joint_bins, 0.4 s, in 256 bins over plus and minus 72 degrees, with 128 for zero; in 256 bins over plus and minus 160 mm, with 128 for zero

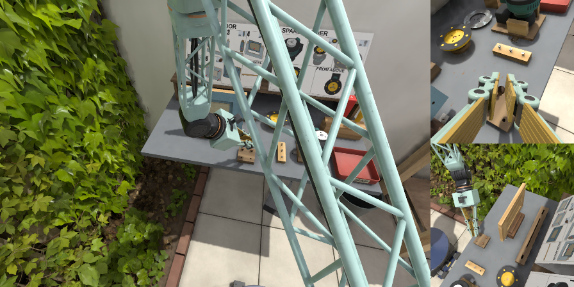R joints -40 43 127 -81 47 9, 647 196 934, 46 -56 -69, -88 -39 -27, 11. Torso joints 155. Camera 56 226 1582, 64 14 -75, 21 -98 0

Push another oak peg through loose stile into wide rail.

124 126 127 123 134 185 0 128
